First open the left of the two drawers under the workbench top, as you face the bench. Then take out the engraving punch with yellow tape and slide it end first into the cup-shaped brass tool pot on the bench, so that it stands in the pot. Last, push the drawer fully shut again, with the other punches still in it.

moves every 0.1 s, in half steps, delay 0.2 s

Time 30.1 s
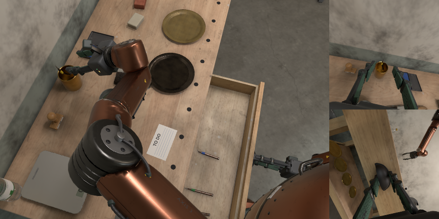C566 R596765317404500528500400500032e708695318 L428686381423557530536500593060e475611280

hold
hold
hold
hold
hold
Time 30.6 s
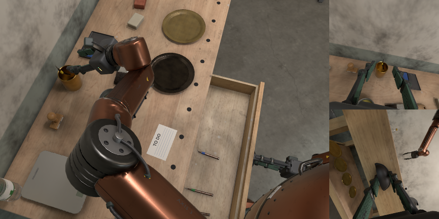C566 R596765317404500528500400500032e708695318 L430684380423557529536501593061e475610279

L499500502
hold
L500500500
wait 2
R484500504
R462500510
R431500520
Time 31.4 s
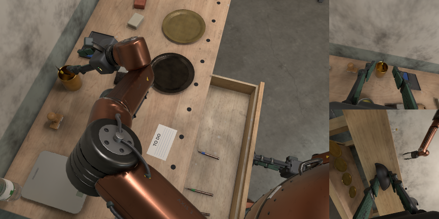C566 R596765317404500528500400500032e708695318 L430684380423557529536501593060e475610280

R402500528 L497502501
R384500536
R377500537
R374500537
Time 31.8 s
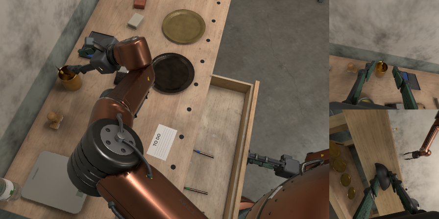C566 R589765320404500528500400500032e704698319 L430684380423557529536501593060e475610280

R374500537
R373500539
R373500539
R373500539
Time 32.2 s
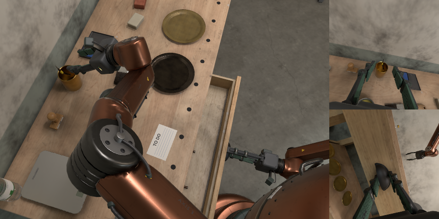C566 R568765325404500528500400500032e692704321 L430684380423557529536501593060e475610280

R376500538
R381500537
R392502534
R412502527
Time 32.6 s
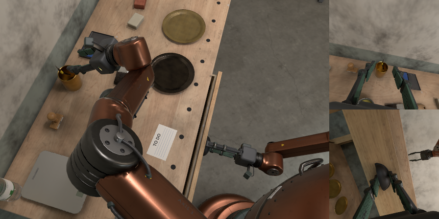C566 R548765331404499528500400500032e676709323 L430684380423557529536501593060e475610280

R432502521
R450502517
R459502515
R465502512
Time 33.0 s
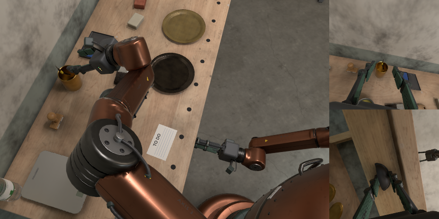C566 R532765336404499528501400500032e663711324 L430684380423557529536501593060e475610280

R471502511
hold
hold
hold
